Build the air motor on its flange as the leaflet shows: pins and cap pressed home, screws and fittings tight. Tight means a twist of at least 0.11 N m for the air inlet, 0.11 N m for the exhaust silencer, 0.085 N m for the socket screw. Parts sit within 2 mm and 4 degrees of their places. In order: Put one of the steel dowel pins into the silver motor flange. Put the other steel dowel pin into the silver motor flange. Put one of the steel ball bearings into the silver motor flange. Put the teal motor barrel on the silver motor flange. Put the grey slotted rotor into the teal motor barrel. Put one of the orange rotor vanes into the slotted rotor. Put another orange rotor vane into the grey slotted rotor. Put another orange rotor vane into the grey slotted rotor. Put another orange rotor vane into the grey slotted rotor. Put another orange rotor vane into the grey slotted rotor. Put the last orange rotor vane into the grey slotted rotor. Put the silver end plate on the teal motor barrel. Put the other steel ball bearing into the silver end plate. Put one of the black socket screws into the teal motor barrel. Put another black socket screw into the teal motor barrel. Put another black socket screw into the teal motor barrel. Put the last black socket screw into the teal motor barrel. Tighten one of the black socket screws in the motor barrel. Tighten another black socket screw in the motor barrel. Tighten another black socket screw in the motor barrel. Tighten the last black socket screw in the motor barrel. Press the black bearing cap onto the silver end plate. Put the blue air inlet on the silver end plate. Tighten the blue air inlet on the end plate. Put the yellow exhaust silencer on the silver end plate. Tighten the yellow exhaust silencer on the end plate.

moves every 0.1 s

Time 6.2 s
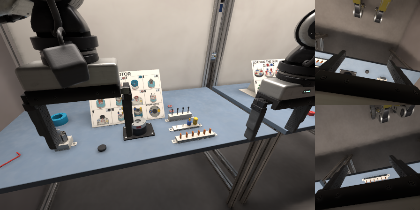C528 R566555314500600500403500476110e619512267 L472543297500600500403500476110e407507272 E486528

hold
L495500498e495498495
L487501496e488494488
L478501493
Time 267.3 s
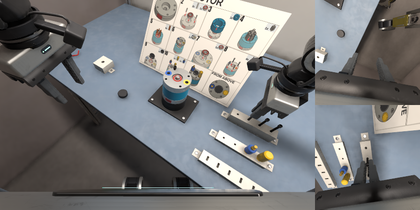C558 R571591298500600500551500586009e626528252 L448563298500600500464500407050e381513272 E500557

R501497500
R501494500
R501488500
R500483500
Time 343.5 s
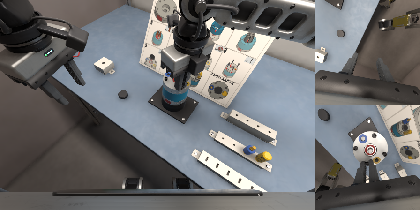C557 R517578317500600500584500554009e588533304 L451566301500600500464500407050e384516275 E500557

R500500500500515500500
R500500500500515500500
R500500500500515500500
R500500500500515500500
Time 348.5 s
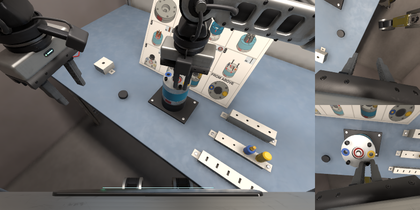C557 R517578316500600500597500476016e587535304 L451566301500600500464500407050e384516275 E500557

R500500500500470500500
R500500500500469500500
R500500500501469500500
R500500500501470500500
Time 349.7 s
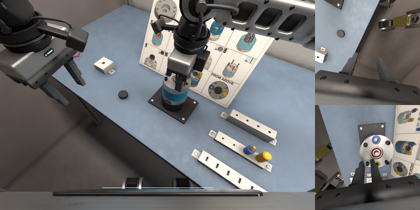C557 R517578316500600500541500591016e588534304 L451566301500600500464500407050e384516275 E500557

R500500500500469500500
R500500500500469500500
R500500500500470500500
R500500500500470500500
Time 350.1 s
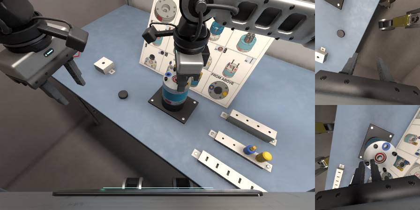C557 R517578316500600500495500600016e588534304 L451566301500600500464500407050e384516275 E500557

R500500500500470500500
R500500501500469500500
R500500501500476500500
R500500500500489500500
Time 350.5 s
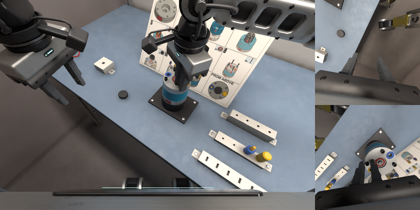C557 R517578317500600500458500591016e588533304 L451566301500600500464500407050e384516275 E500557

hold
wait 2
R500500499
hold
hold
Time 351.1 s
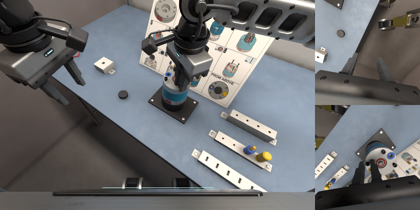C557 R517578316500600500458500591016e588533304 L451566301500600500464500407050e384516275 E500557

hold
R500500500500500500496
hold
R500500500500500500496
R500500500500500500497
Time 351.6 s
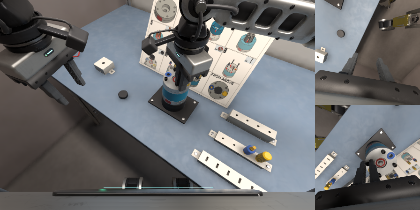C557 R517578316500600500458500591010e588533304 L451566301500600500464500407050e384516275 E500557

R500500500500500500497
hold
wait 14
R500500500500509500500
R500500500500525500500
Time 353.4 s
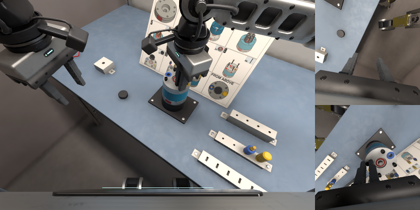C557 R517578316500600500463500593009e588533304 L451566301500600500464500407050e384516275 E500557

R500500500500536500500
R500500500500539500500
R500500500500539500500
R500500500500539500500
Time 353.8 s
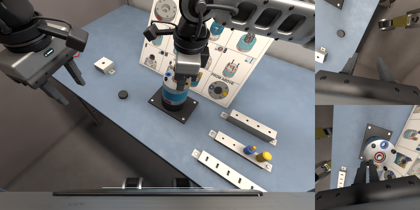C557 R517578317500600500518500598009e588534304 L451566301500600500464500407050e384516275 E500557

R501500500500539500500
R501500500500539500500
R501500500500539500500
R500500500500540500500
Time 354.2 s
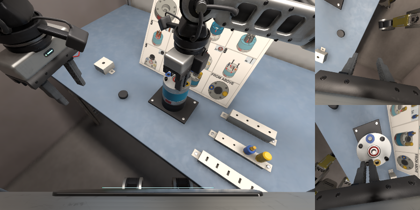C557 R517578317500600500570500571009e588535304 L451566301500600500464500407050e384516275 E500557

R500500500500540500500
R500500500500539500500
R500500500500539500500
R500500500500539500500
